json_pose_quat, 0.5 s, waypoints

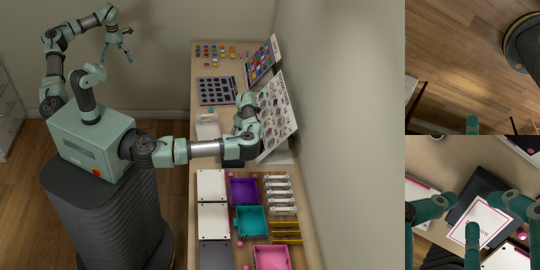R 527 -402 142, 12 5 -99, -84 -54 -13, 37, tips 0 -27 146, 23 13 146, -23 13 146. L 561 328 308, 0 0 -100, 0 -100 0, 142, tips 0 82 147, 71 -41 147, -71 -41 147. Base. Camera -588 -769 1391, 60 31 -74, 48 -88 2
{"right": {"position": [0.527, -0.402, 0.142], "rotation": [0.051, -0.875, 0.479, -0.039], "gripper": 0.037, "thumb": [0.000, -0.027, 0.146], "index": [0.023, 0.013, 0.146], "middle": [-0.023, 0.013, 0.146]}, "left": {"position": [0.561, 0.328, 0.308], "rotation": [0.000, 1.000, 0.000, -0.001], "gripper": 0.142, "thumb": [0.000, 0.082, 0.147], "index": [0.071, -0.041, 0.147], "middle": [-0.071, -0.041, 0.147]}, "base": [0.000, 0.000, 0.000]}

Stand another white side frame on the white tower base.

{"right": {"position": [0.452, -0.590, 0.141], "rotation": [0.043, -0.869, 0.492, -0.026], "gripper": 0.038, "middle": [-0.023, 0.014, 0.146]}, "left": {"position": [0.561, 0.328, 0.309]}}
